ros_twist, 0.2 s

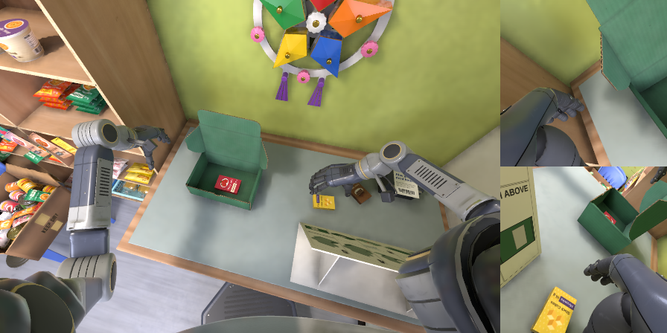R 402 -309 933, 0 0 -100, 21 98 0, 96, tips 15 -12 123, 21 105 124, 4 106 125, -13 107 121, -28 105 102. L 559 247 1024, -1 0 -100, -94 35 1, 94, tips 15 8 124, 21 -101 125, 4 -101 125, -12 -101 122, -27 -101 104. Base. Head -6 57. Camera 103 -8 1608, 54 -5 -84, -10 -99 0

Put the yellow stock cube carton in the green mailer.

right_twist: {linear: {x: 0.005, y: 0.002, z: -0.126}, angular: {x: 0.00, y: 0.00, z: 0.00}}
right_gripper: {position: 0.096}
right_thumb: {thumb_x: 0.000, thumb_y: 0.000, thumb_z: 0.000}
right_index: {index_x: 0.000, index_y: 0.000, index_z: 0.000}
right_middle: {middle_x: 0.000, middle_y: 0.000, middle_z: 0.000}
right_ring: {ring_x: 0.000, ring_y: 0.000, ring_z: 0.000}
right_little: {little_x: 0.000, little_y: 0.000, little_z: 0.000}
left_twist: {linear: {x: 0.000, y: 0.000, z: 0.000}, angular: {x: 0.00, y: 0.00, z: 0.00}}
left_gripper: {position: 0.094}
left_thumb: {thumb_x: 0.000, thumb_y: 0.000, thumb_z: 0.000}
left_index: {index_x: 0.000, index_y: 0.000, index_z: 0.000}
left_middle: {middle_x: 0.000, middle_y: 0.000, middle_z: 0.000}
left_ring: {ring_x: 0.000, ring_y: 0.000, ring_z: 0.000}
left_little: {little_x: 0.000, little_y: 0.000, little_z: 0.000}
cmd_vel: {linear: {x: 0.000, y: 0.000}, angular: {z: 0.00}}
head: {pan: 0.00, tilt: 0.00}
